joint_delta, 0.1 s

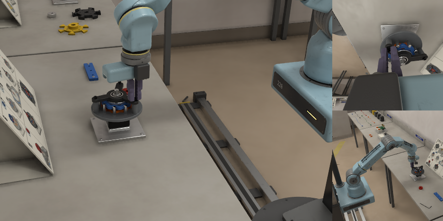R joints 11 49 29 87 -43 60 -90, 639 69 116, 0 1 -100, 98 19 1, 7. Torso joints 531. Base. Camera 921 1213 743, -26 -83 -49, -96 29 2

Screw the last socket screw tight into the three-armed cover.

R476491461500540487659498
